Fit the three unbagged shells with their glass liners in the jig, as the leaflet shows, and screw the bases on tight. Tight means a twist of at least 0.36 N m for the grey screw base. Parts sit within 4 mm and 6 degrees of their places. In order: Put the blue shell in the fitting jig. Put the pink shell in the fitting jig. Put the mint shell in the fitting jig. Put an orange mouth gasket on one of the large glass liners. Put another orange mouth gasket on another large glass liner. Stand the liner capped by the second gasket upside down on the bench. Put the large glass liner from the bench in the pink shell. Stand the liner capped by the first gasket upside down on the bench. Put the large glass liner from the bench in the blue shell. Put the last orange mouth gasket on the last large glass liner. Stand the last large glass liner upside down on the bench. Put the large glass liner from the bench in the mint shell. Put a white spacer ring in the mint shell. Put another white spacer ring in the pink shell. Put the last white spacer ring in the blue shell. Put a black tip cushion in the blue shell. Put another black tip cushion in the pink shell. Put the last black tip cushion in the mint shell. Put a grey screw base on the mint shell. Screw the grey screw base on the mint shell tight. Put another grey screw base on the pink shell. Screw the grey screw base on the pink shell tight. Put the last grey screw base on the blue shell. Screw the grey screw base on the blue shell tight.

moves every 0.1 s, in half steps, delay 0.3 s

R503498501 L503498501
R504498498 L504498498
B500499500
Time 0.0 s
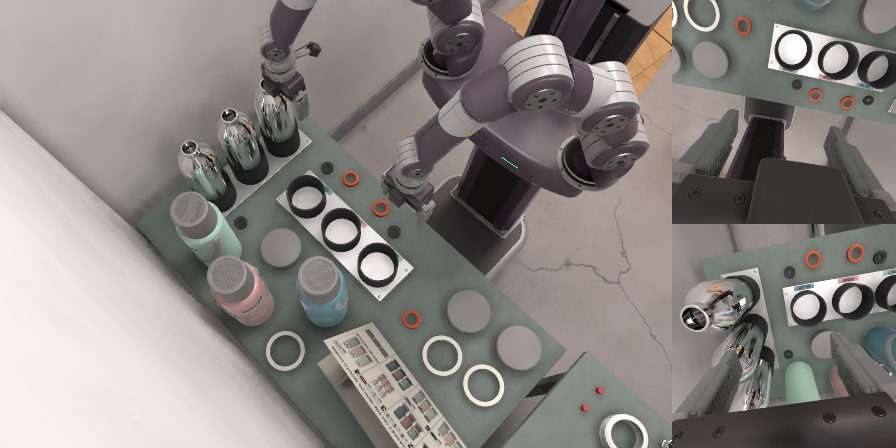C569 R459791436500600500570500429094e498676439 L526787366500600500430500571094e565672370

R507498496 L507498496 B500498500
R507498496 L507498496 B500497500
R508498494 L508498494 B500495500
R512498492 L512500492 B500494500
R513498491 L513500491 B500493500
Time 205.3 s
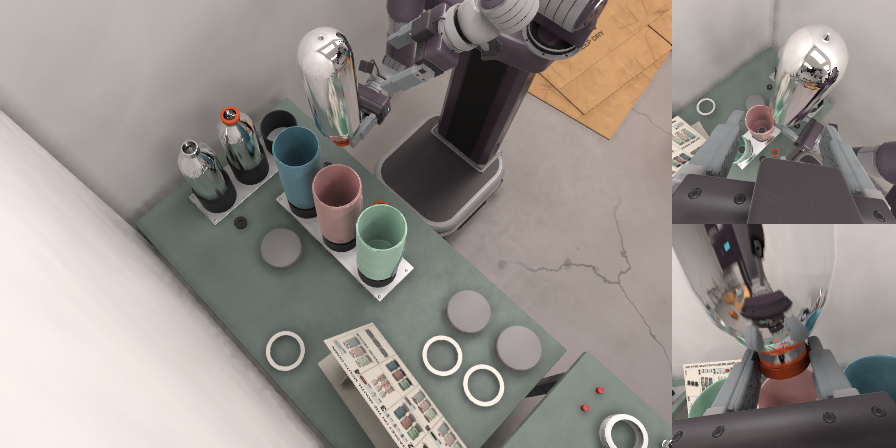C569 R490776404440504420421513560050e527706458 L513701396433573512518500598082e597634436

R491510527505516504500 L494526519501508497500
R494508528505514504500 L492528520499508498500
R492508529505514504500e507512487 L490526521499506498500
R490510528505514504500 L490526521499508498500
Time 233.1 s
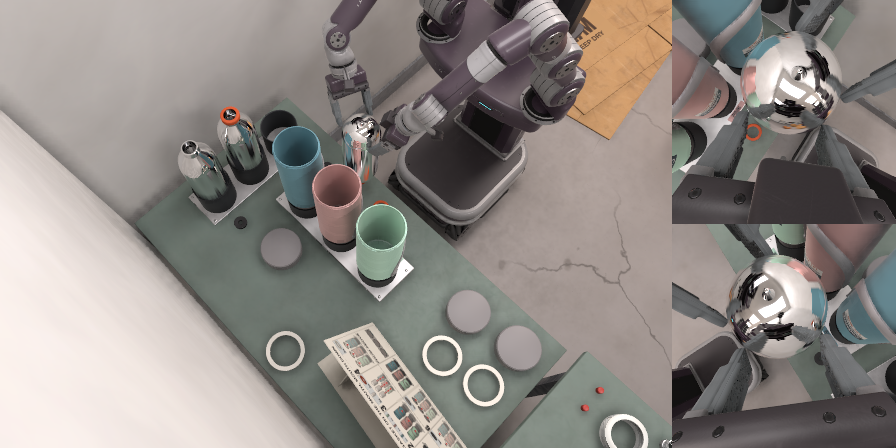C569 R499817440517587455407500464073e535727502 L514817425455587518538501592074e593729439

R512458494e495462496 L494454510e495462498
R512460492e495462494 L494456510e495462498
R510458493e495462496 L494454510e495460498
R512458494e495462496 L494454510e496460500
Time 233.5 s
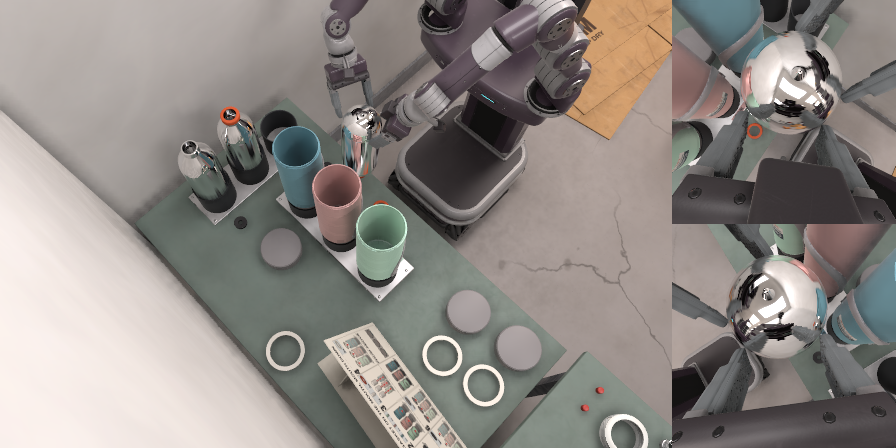C569 R499806441517587455407499464073e535718502 L514807425455587518538500592074e594720439

R512456494e496460497 L495452512e496462500
R512458494e495462496 L494454510e496462500
R512460494e495464494 L494456510e495462498
R512458494e495462496 L494454510e495460498
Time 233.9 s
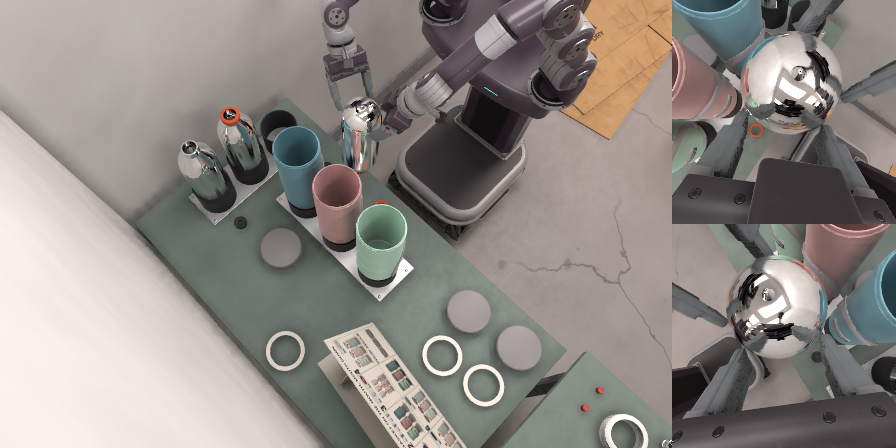C569 R499797440517587455407499464074e535709502 L514798425455587518538500592074e594711439

R512458494e495460496 L496454509e495460498
R512454494e495460496 L496452509e496460500
R512456494e495462496 L494452510e496462500
R512458494e495462496 L494454510e496462500
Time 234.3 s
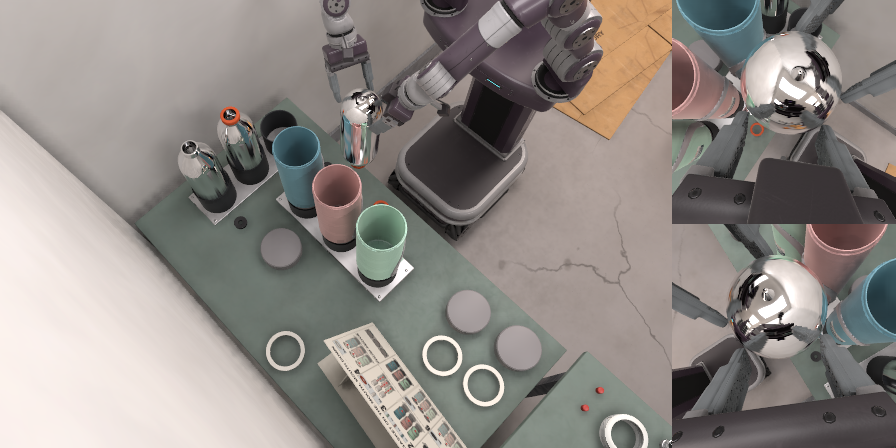C569 R499788440517587455407500464073e535700502 L514789425455587518538500592074e594702439

R512460494e495462494 L495456512e495462498
R512456494e495462496 L494452510e496460500
R512456494e495462496 L494452510e496460500
R512460494e495462494 L497454511e495462498
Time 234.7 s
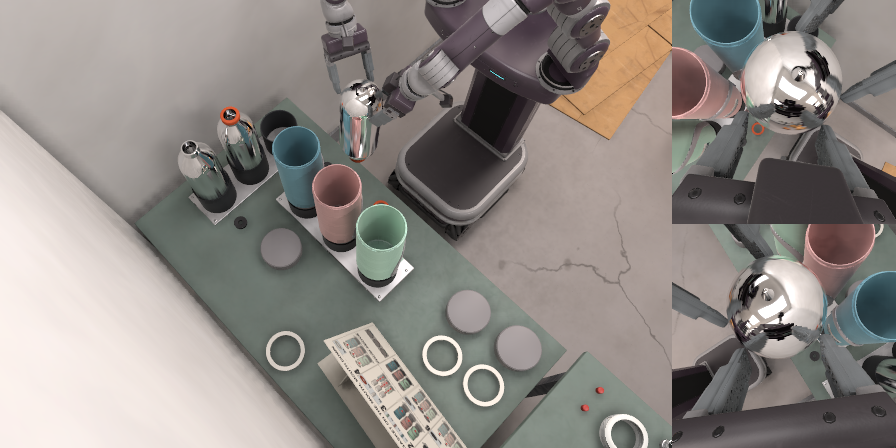C569 R499779440517587455407500464073e535691502 L514780425455587518538500592074e594693439

R512460494e495462494 L496454509e495462498
R512460494e495462494 L494456510e495462498
R512458494e495462496 L494454510e495462498
R512458494e495462496 L494454510e495460498
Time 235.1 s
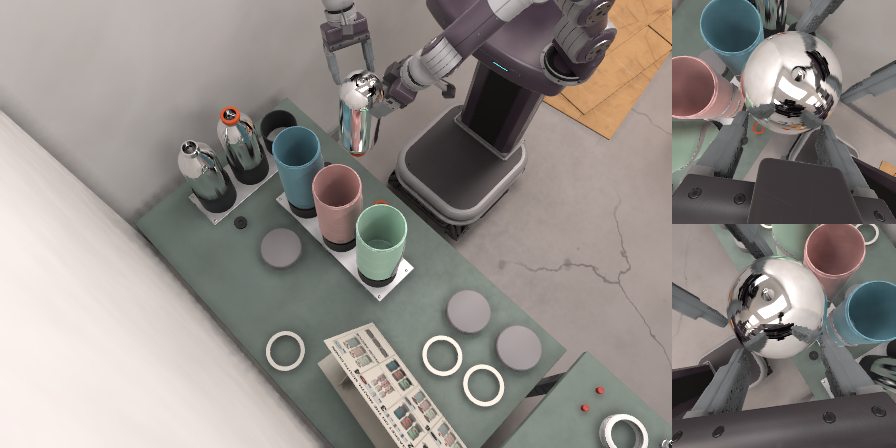C569 R499770441517587455407500464073e535682502 L514771425455587518538500592074e594684439

R512456494e495462496 L497452511e496460500
R512456494e495462496 L497452511e497462499
R512458494e495462496 L494456510e495464498
R512460494e495462496 L494456510e495462498
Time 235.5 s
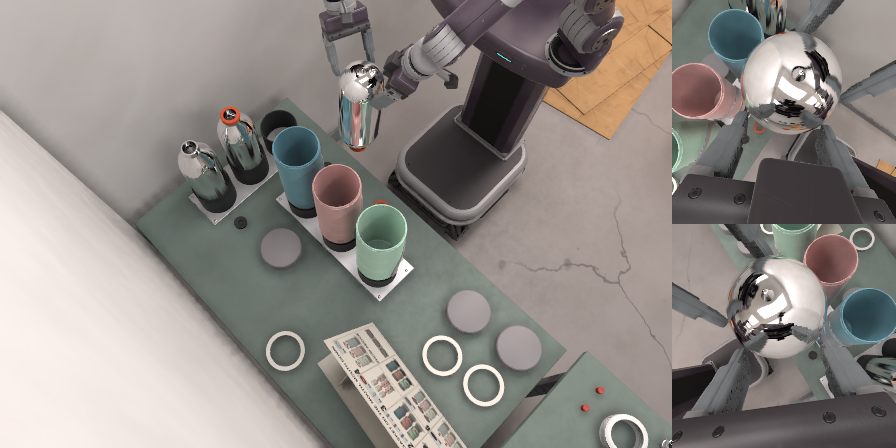C569 R499761440517587454407500464073e535673502 L514762425455587518538501592074e594675439

R512460494e495462496 L494454510e495462498
R512460494e495464494 L496456509e495462498
R512458494e495462496 L497454511e495462498
R512458494e495462496 L497454511e495462498
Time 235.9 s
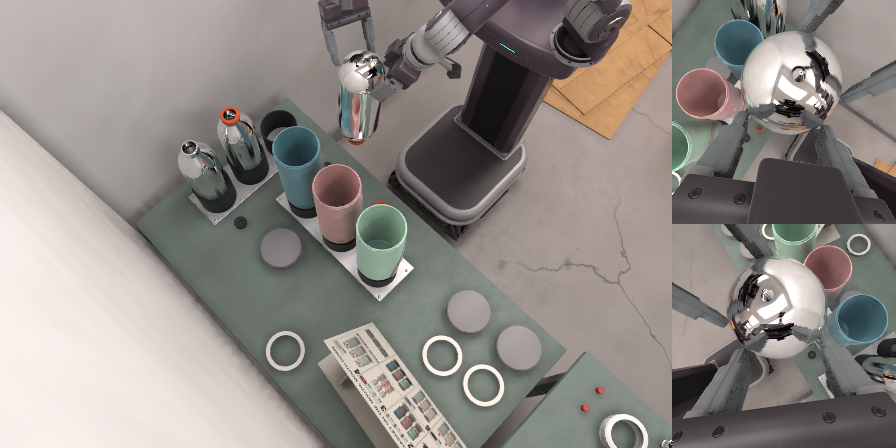C569 R499752440517587454407499464073e535664502 L514753425455587518538500592074e594666439

R512456494e495462496 L497454511e495462498
R512456494e495462496 L494454510e495462498
R512458494e495462496 L494454510e495462498
R512460494e495462496 L497456511e495462498
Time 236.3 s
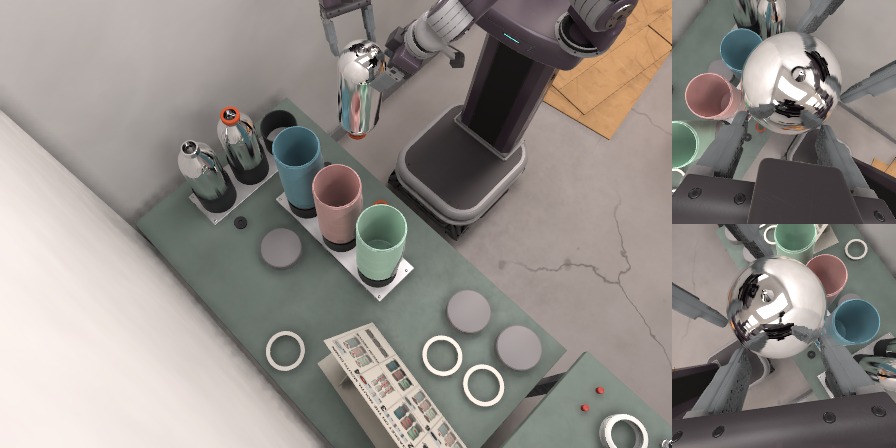C569 R499744440517587455407500464073e535655502 L514744425455587518538500592074e594657439

R512462494e495462494 L497458511e495462498
R512466494e492464493 L497464511e492464497
R512474494e492472493 L496470509e489472497
R512482494e495482494 L494478510e492482497
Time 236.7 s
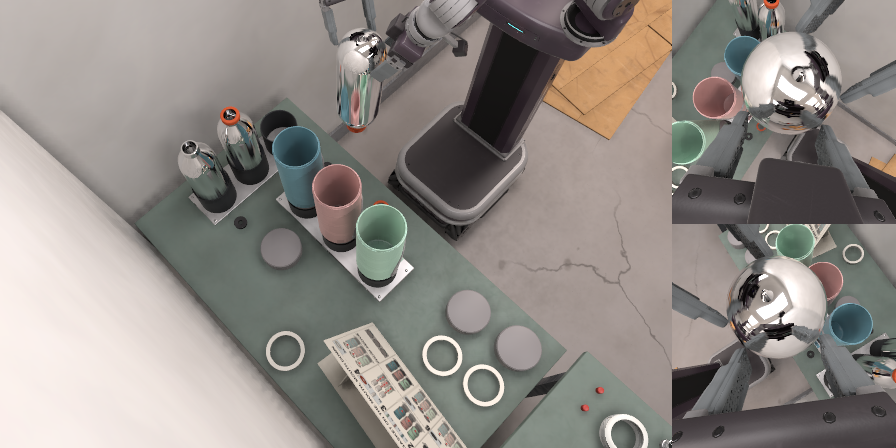C569 R499735440517587455407500464073e535646502 L514736425455587518538500592074e594648439

R512488494 L494486510
R512494494
hold
hold
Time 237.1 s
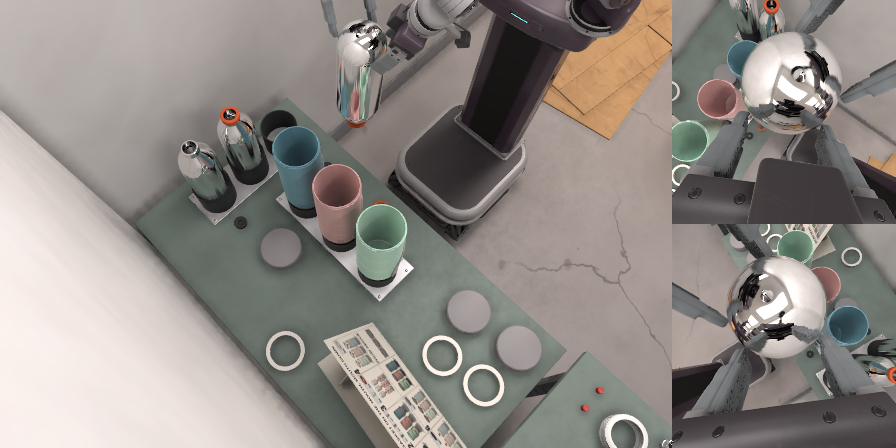C569 R499729440517587455407500464073e535640502 L514730425455587518538500592074e593642439

hold
R512498494496496497500 L495494512502504504500
R514498493 L495494512502502504500
R514498493496498497500
R513498491 L494494510502502504500
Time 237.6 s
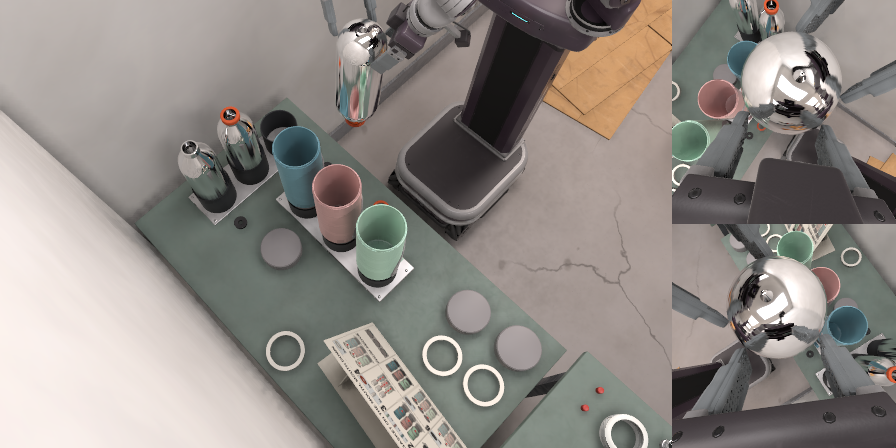C569 R499729440517587454407500464073e535639502 L514730425455587518538500592074e593641439

R513498491498498496500 L494494510504502503500
R512498494500498496500 L495494512504502500500
R512498492500498496500 L495494512504502500500
R512498492502496495500 L494494510504502500500
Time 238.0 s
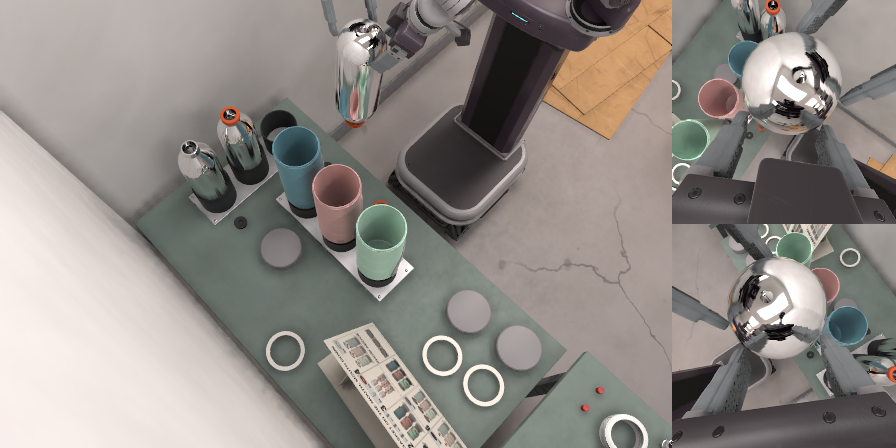C569 R499729440517587454406500465074e535639502 L514730425455587517537501593074e593641439

L494494510507502501500
R512498494500498496500 L494494510505504502500
R512498494500498496500 L495494512505504502500
hold
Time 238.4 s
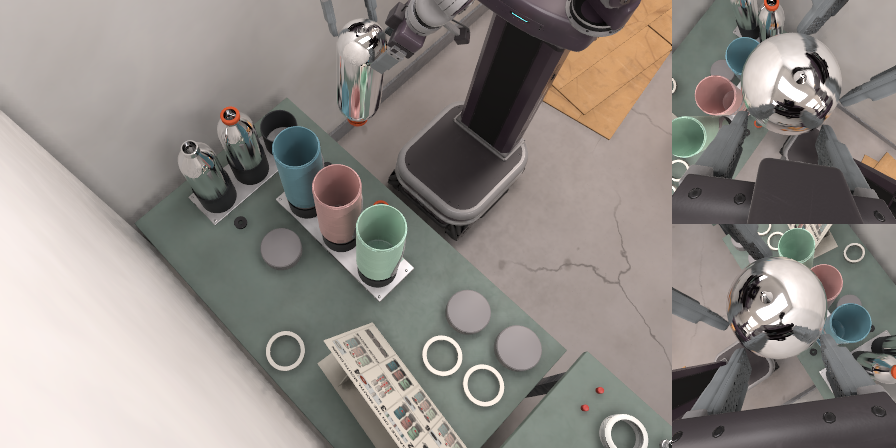C569 R499729440519588456406503465074e534640501 L514730426457588519536497593075e593642439

R513498491498496496500
hold
hold
hold
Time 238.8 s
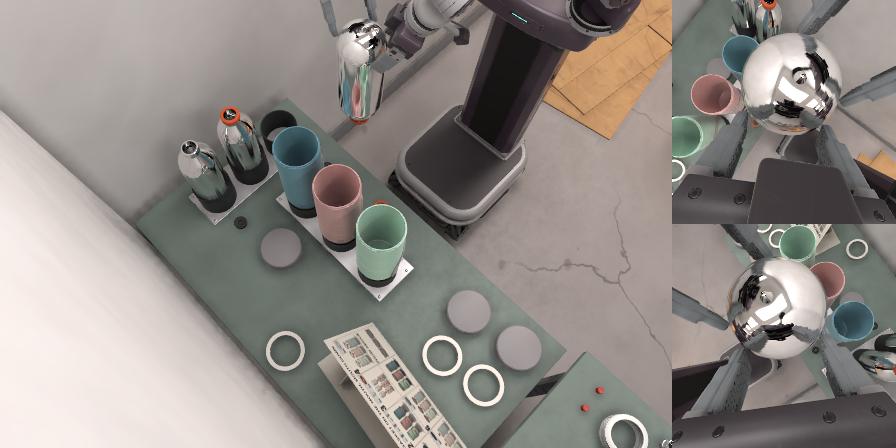C569 R499729440520588458406504466074e534640501 L514729426458588521536495593075e592642438

hold
B501501500
B503501500
L494494510 B504502500
R511498490 B505503500
B506503500
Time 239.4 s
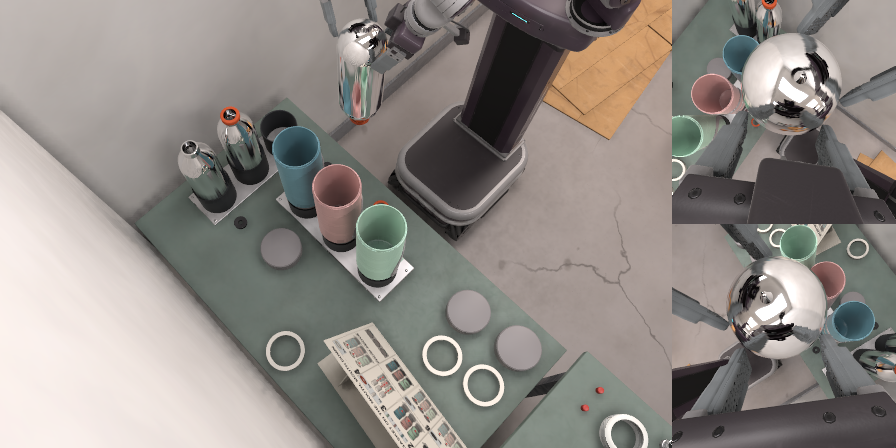C569 R499729440520588458406505466074e534640500 L514729425458588520536496593075e592642438

B508503500
B509504500
B510505500
B510505500
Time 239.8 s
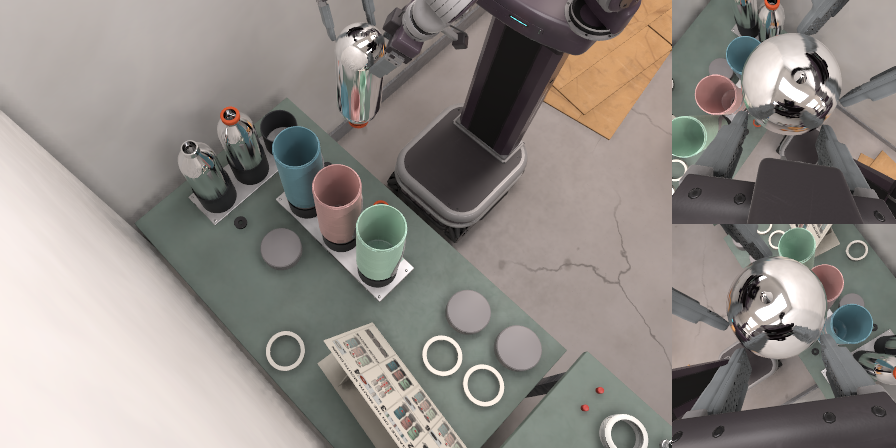C569 R498729437520588458406505466074e533640498 L513729423458588521536495593075e591642436

B511505500
B512506500
B513507500
B513507500
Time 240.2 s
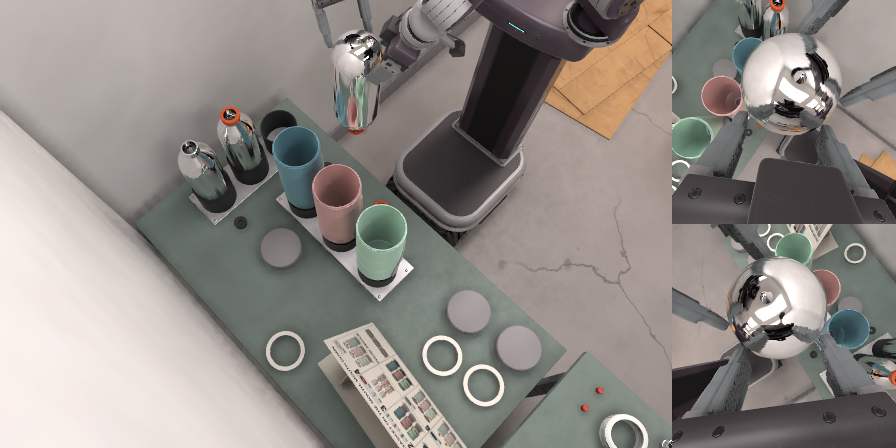C569 R496729433520588458406505466074e531640494 L511729418458588521536495593075e590642431

B514507500
B515507500
B515507499
B515507499
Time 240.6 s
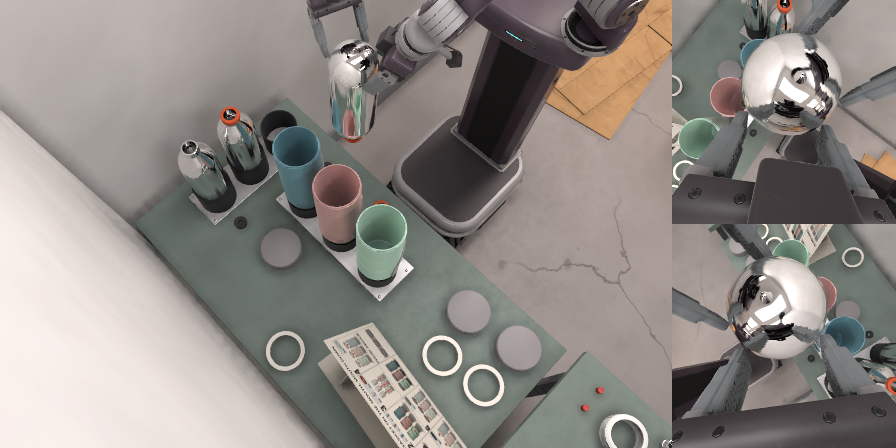C569 R494729427520588458406505466074e529640488 L509729412458588521536495593075e588642426

B515508500
B515508500
B515507500
B515507500
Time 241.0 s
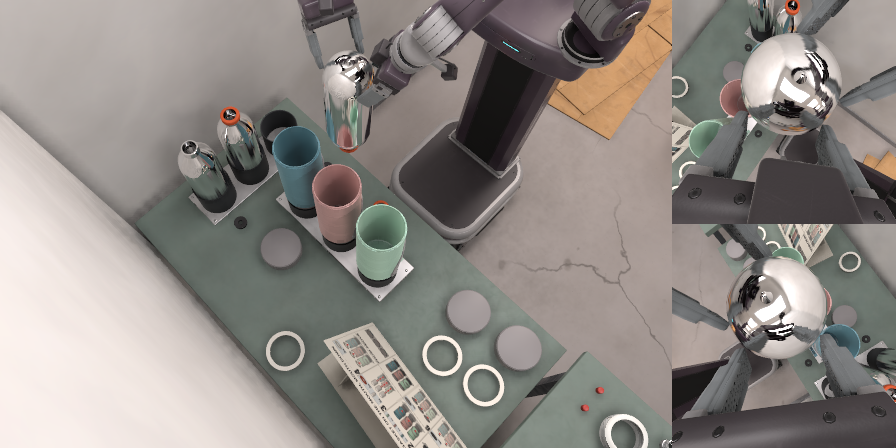C569 R492729421520588458406505466074e527640482 L506729407458588521536495593075e585642419

B515507500
B514507500
B514507500
B513507500
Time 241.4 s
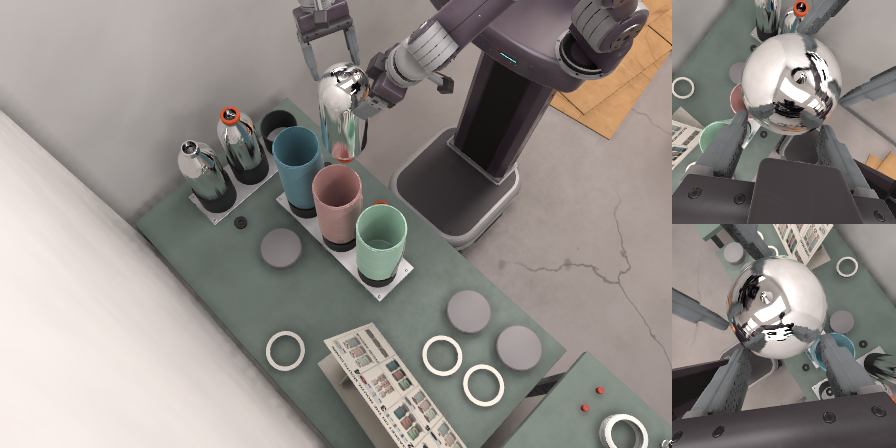C569 R490729414520588458406505466074e525640475 L504729399458588521536495593075e583642412

B513506500
B512506500
R512498494 B511505500
B510505500
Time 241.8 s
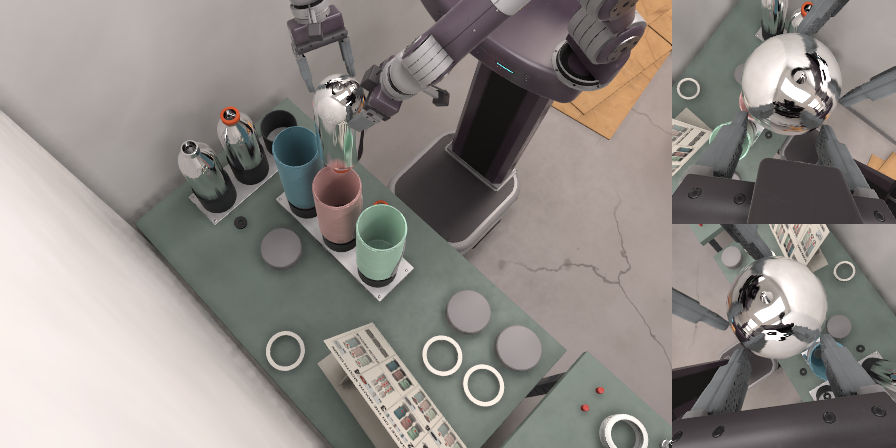C569 R487729407520588458406505466074e522640469 L502729393458588521536495593075e581642406

B509504500
B508504500
B507504500
B506503500
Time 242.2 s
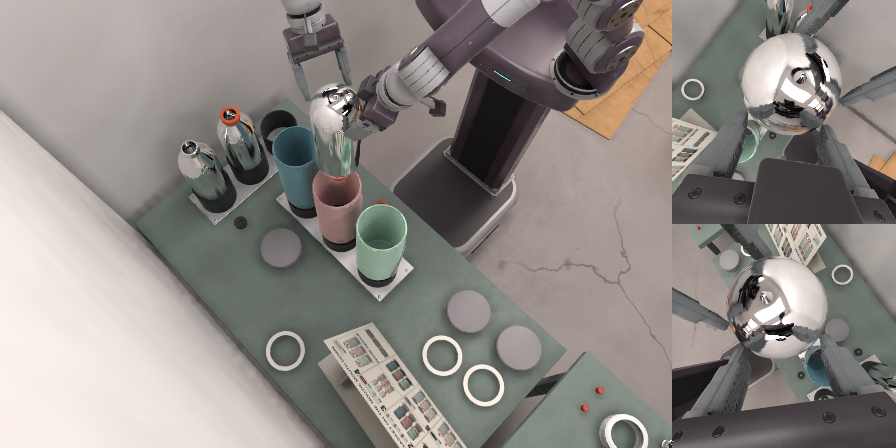C569 R486729403520589458406505466074e521640464 L500729388458588521536495593075e579642401

B505502500
B504502500
hold
hold
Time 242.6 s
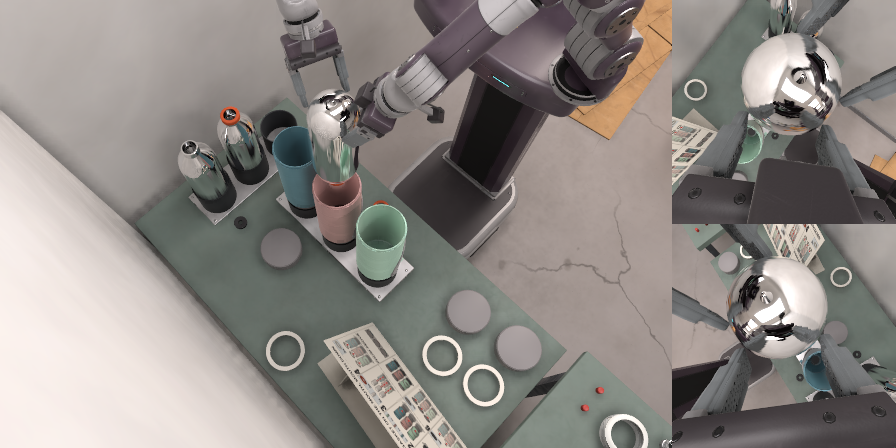C569 R485729400520589458406505466074e519640460 L499729385458588521536495593075e578642398

hold
hold
R512500492 L494496510
L493498508501504502500
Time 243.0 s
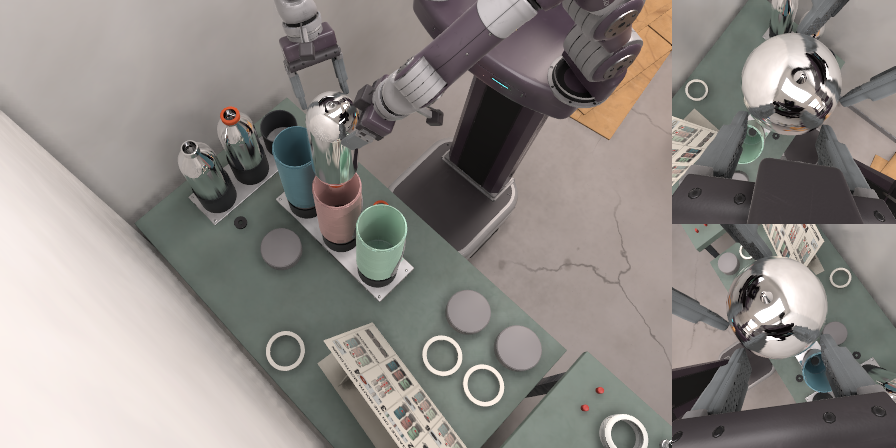C569 R484729399520589458406505466074e519640459 L499729384458588521536495593075e577642397

R512502487 L492498506
R512504487495496496500 L494500505
R513504486 L494500505501504502500
R513504486495498496500 L494500505
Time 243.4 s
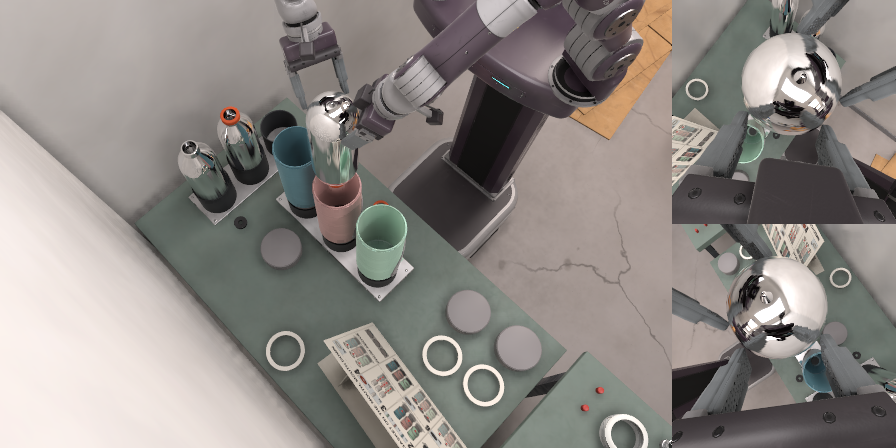C569 R484729399520588458406505466074e519640459 L498730384459589520536496593075e577642396

R512502489
R512502489495496496500 L494498510
L494496510
hold
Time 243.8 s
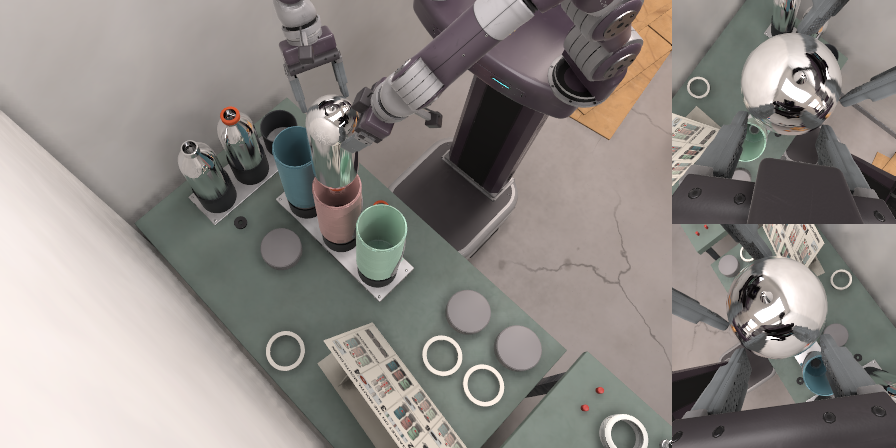C569 R484730397521588457406505466074e518641458 L498730383460589520537496593075e576643396

L495496512502504504500
L495496512
hold
hold
hold
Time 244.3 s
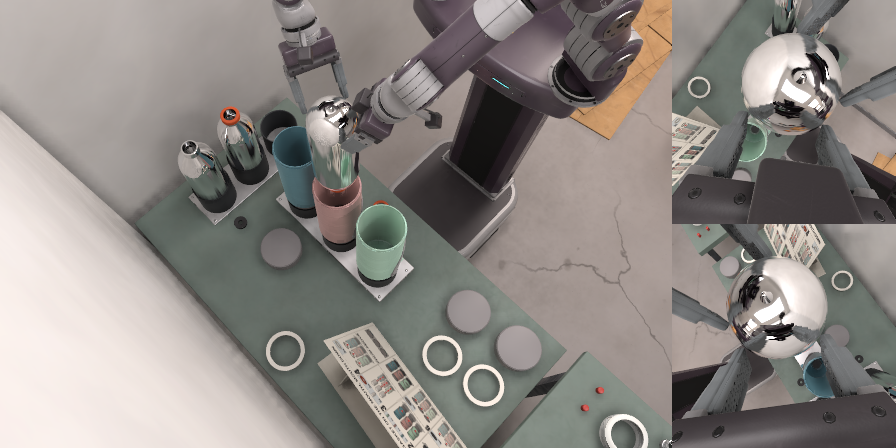C569 R484730397521587456406506466074e517641458 L498731382460589519536496593075e576643396

hold
L495498512
R512500494
R514502493 L495498512
L495500512
R512502492e498508496 Le496508500
R512502492 L494500510
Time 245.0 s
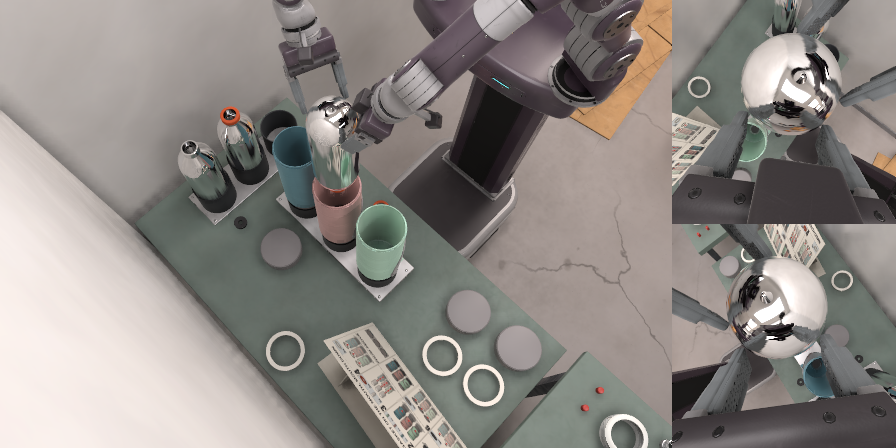C569 R484731397521587456406506466074e517641458 L498731382460589519536496593075e576643396

R512502492 L494500510
R512502492e498508496 L494500510e496508500
R514504493 L495500512
R514504493 L495500512
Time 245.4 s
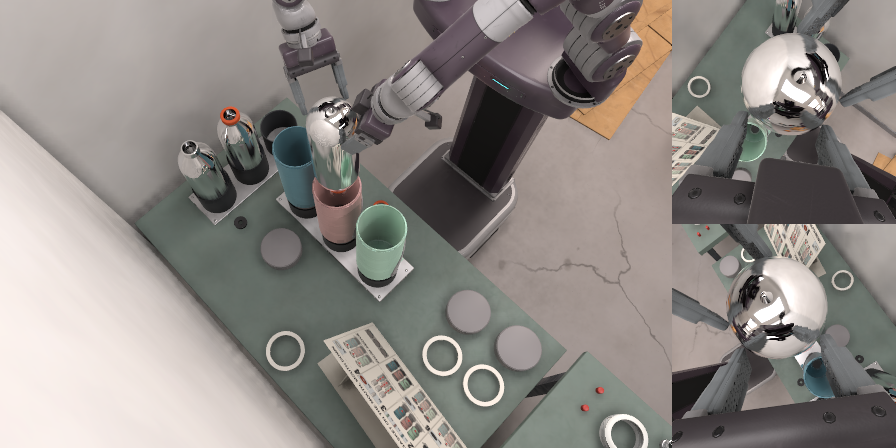C569 R484731397521587457406506466074e517642458 L498732382460589519536496593075e576644396

R512502494e498508496 L495500512e496508500
R512506494 L495502512
R512506492e498510496 L495502512e496512500
R512504492 L494502510
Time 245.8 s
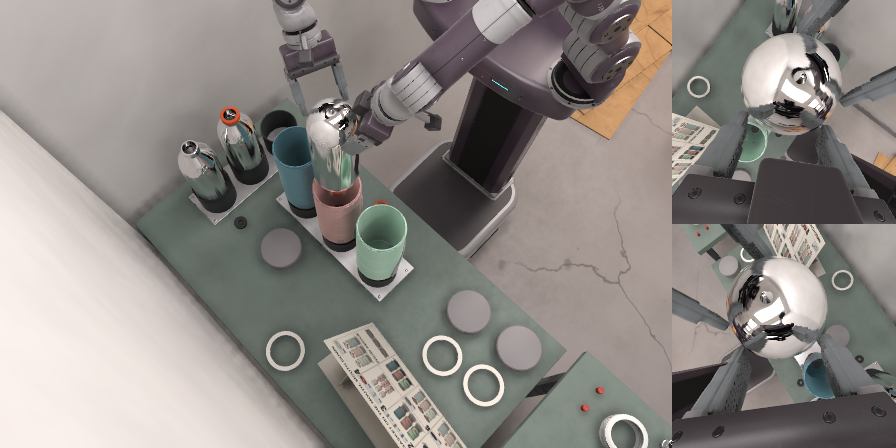C569 R484732397521587456406506466074e517643458 L498732382460589519536496593075e576644396

R514506493e498510496 L495504512e496512500
R514506493 L495504512
R514506493e498512496 L495504512e496512500
R503494501500500500500e499498498 L503494501500500500500e499498498
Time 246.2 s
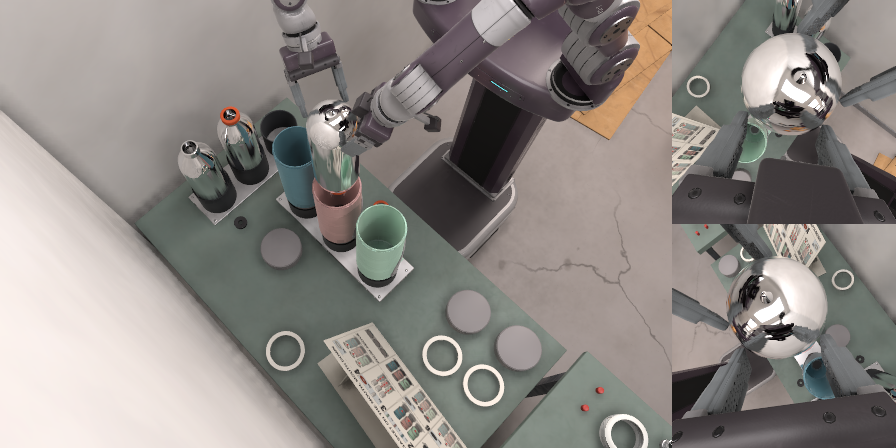C569 R484734397521587456406506466074e517645458 L498734382460589519536496593075e576646396

hold
hold
hold
hold
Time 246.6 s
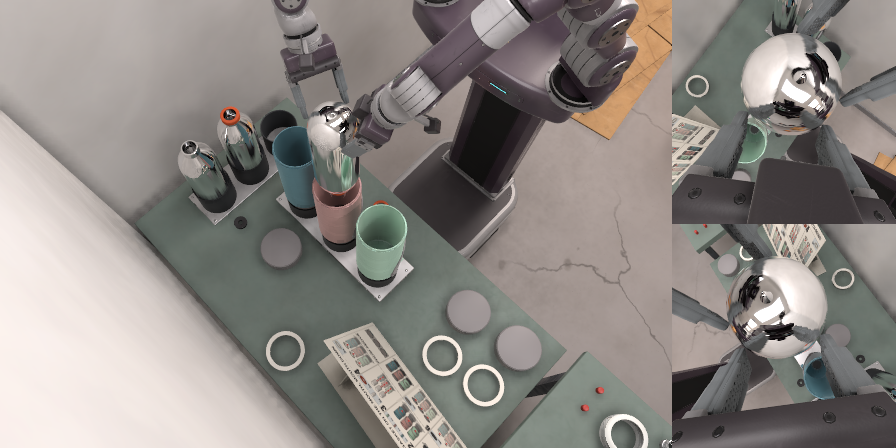C569 R484735397521588457406506466072e518645458 L499735382460590519536496593074e576647396

hold
hold
R503498501500500500504
hold
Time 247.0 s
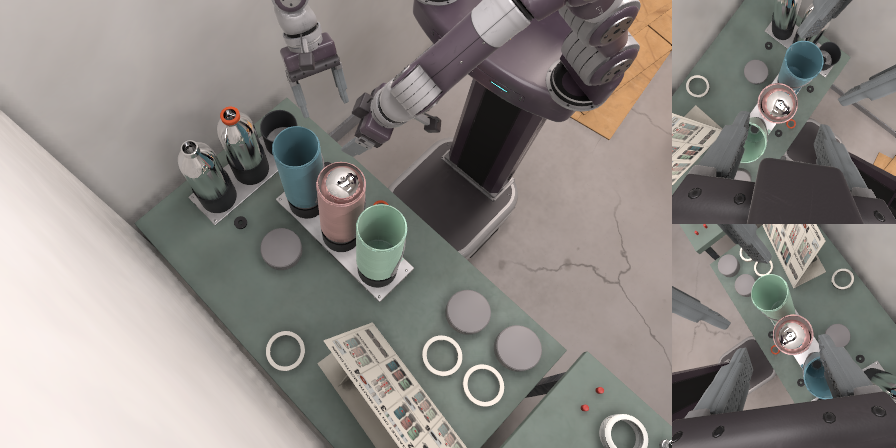C569 R484734397521588457406506466071e517645458 L498734382460590519536496593071e576647396

R503498501500500500497
hold
hold
hold
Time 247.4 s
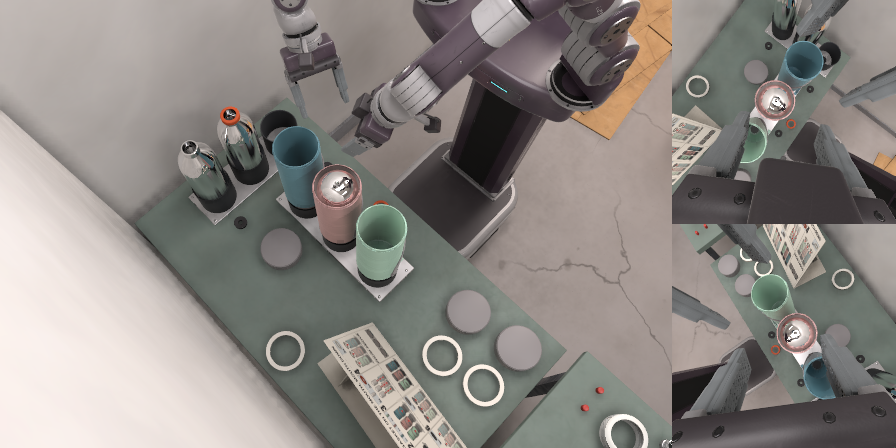C569 R484734397521588457406506466075e517645458 L498734382460590519536496593071e576647396

hold
B498499500
B489495500
B476489500
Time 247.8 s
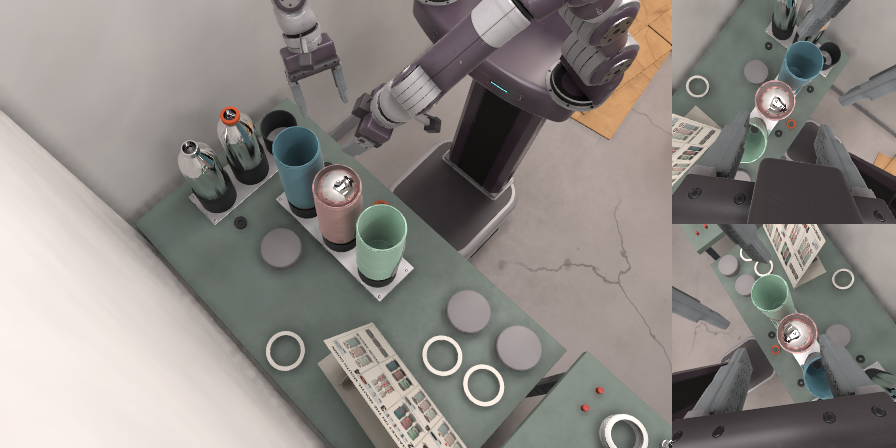C569 R484734397521588457406506466072e517645458 L498734382460590519536496593071e576647396

B463484499
B453480499
R505494515498500501500 B448477499
B447476500
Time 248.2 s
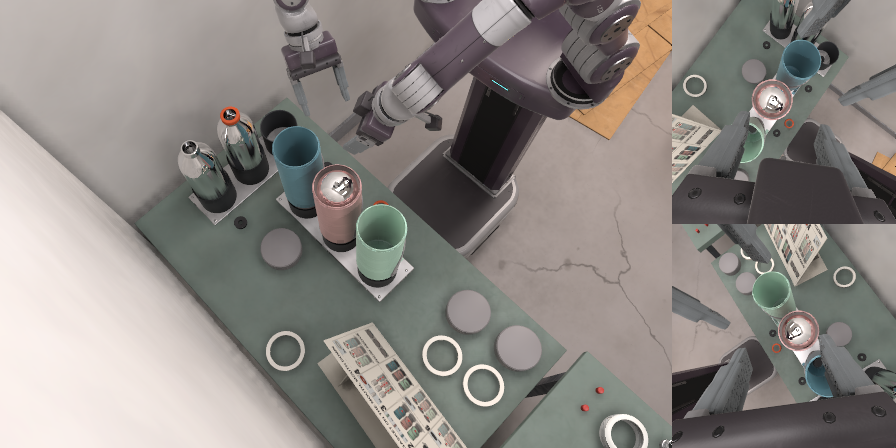C569 R485735400522588457406506466072e519645463 L500735385460589520536495593071e578646401

B452478500
R495504491 B460482499
B471487499
B486494500
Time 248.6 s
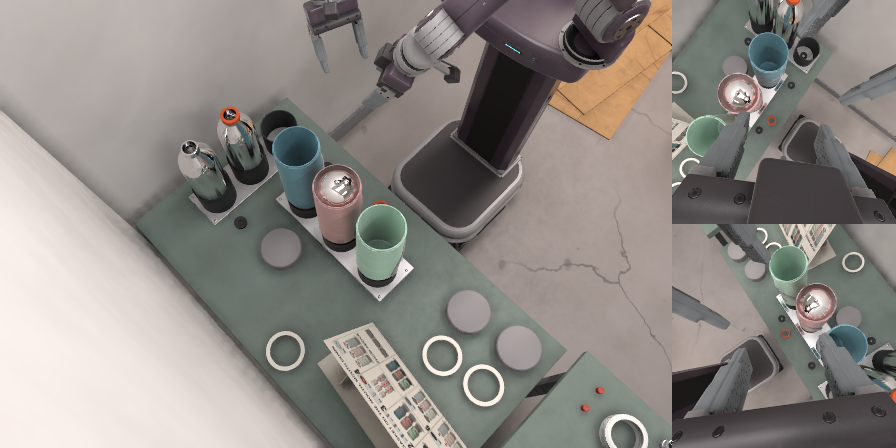C569 R496734425521587456406505466072e528645485 L510734411460589519537497593071e587646423

hold
hold
hold
hold
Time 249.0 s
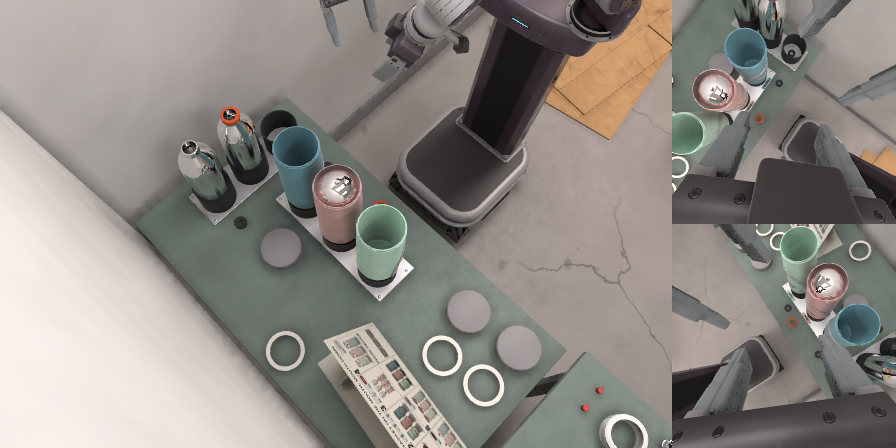C569 R500734439521587456406505466072e533645497 L515734424460590519537497593071e592647435

hold
hold
hold
hold
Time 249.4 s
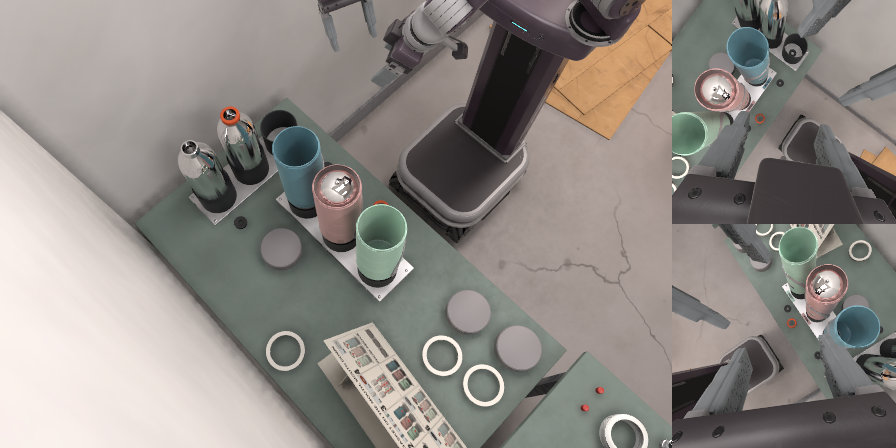C569 R499735436521588457406506466072e533645497 L514735421460590520537496593071e591647435

hold
hold
R504504503 L504504503
R505516504e500518500 L505516504e500518500
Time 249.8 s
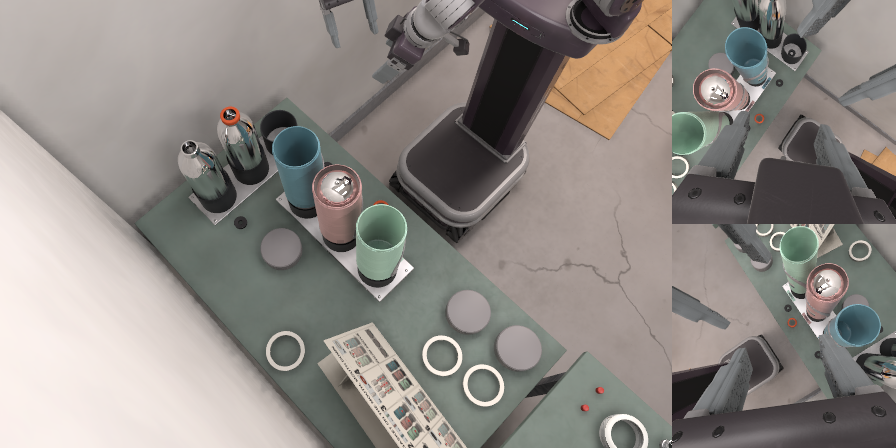C569 R500734437521587456406506466072e533645497 L514734422460590519537496593071e592647435

R504532503e500536500 L504532503e500536500
R503544501e497546499 L503544501e497546499
R502550499e495546496 L502550499e495546498
R502546499e496544497 L502546499e496544497
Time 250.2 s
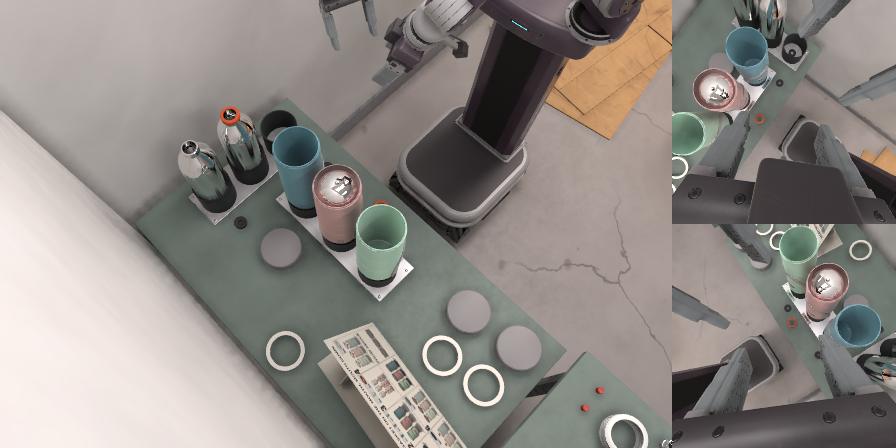C569 R500736437521587456406506466072e533646497 L514736422460589519537496593071e591648435

R503540501e499542498 L503540501e499542498
R504536503e500542500 L504536503e500542500
R504540503e499544498 L504540503e500542500
R503538501e500542500 L503538501e500542500
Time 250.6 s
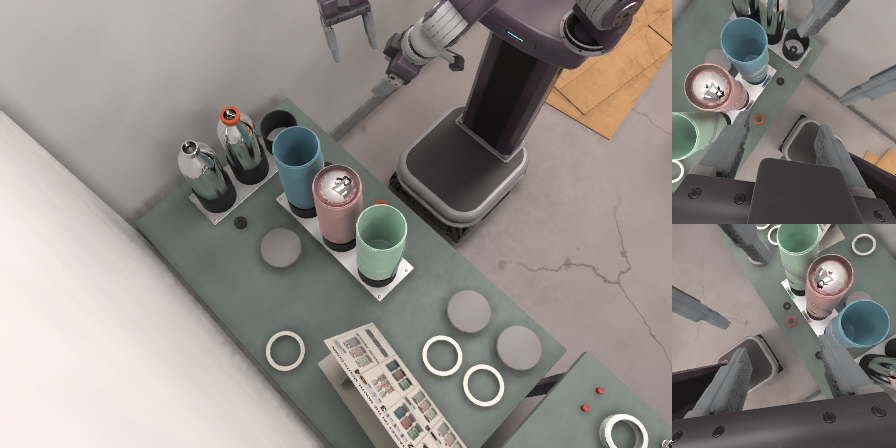C569 R500747437521587456406506466072e532656497 L514747422460590520537496593071e591658435

R502526499e504538503 L502526499e503538501
hold
hold
hold
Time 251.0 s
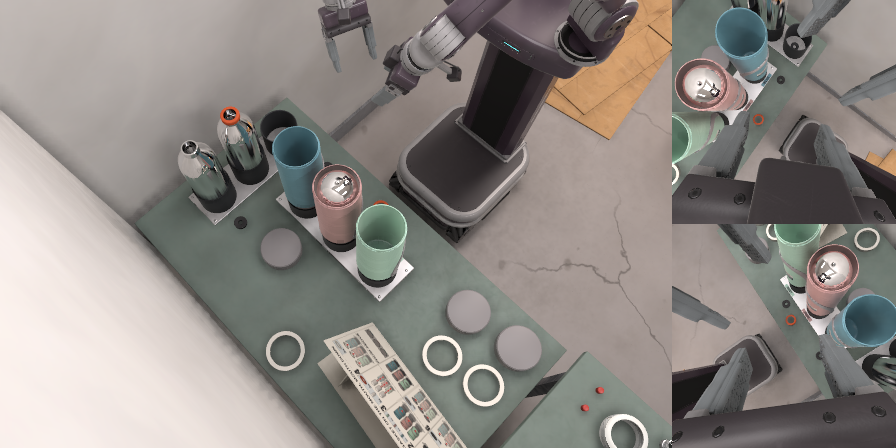C569 R500755437521587456406506466072e533665497 L514755422460589519537496593071e591667435

hold
hold
R499502503500504496500 L503498501
R497504504498508492500 L504496500
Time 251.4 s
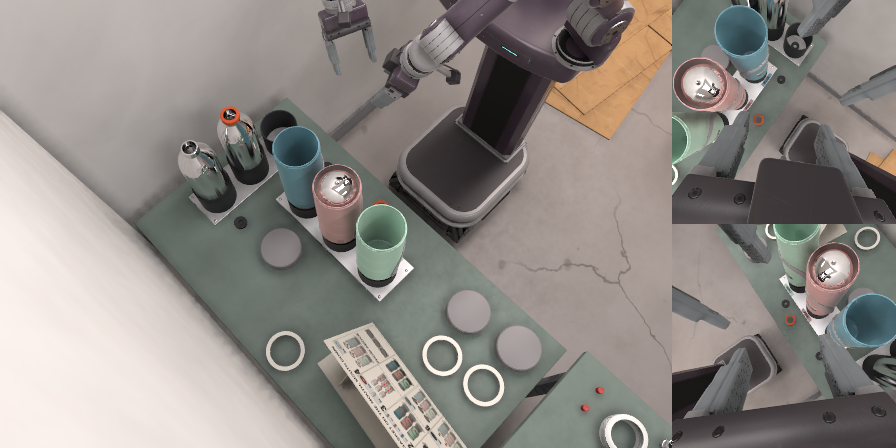C569 R500757437521587456406506466072e533667498 L514757422460589520537496593071e592669435

R493506504497514486500 L506494499
R488510504497518481500 L506494499501500502500
R487512505497522477500 L506494499
R487514502496524475500 L508494498499500503500
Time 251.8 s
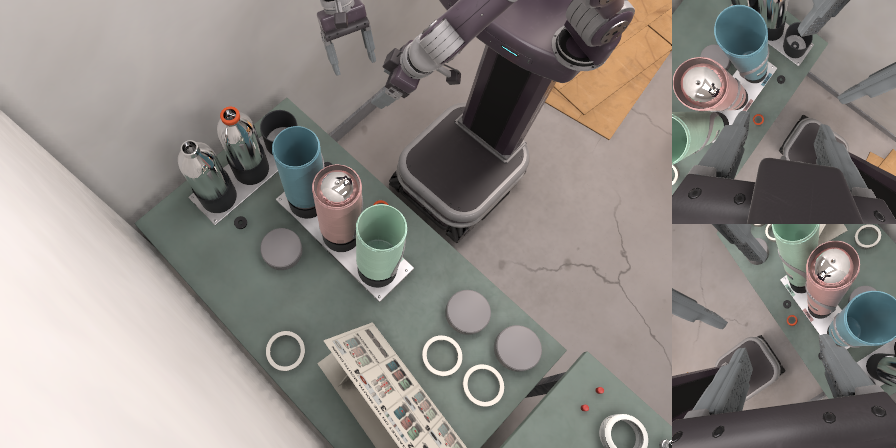C569 R499757437522587455405509469072e532668497 L514757422460589520537496593071e592669435

R487514502496524475500 L509494500
R486514503495524478500 L509494500501500502500
R486512503495522478500 L508494498
R484512504494522476500 L510494497501502502500
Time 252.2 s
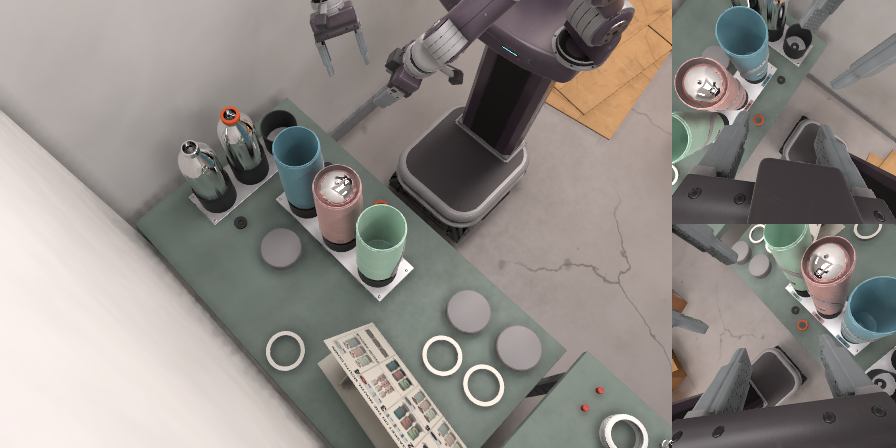C569 R496760438529581450404524484072e526671497 L515756422459589520537496593071e593668435

R486512503496522475500 L510492497
R486512503496524475500 L510492497499500503500
R486514503495524478500 L508494498
R486514503495522478500 L508494498501500502500
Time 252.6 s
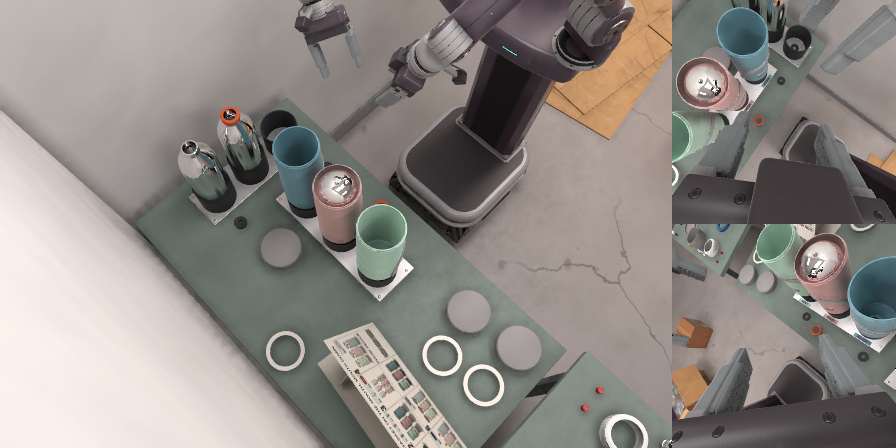C569 R493763438534574442409541498072e519675497 L517755421458588520537496593071e595667435

R484512504494522476500 L508494498
R483510502494522476500 L508494498501500502500
R484510504495522473500 L508494498
R486510503495522473500 L508494498501500502500
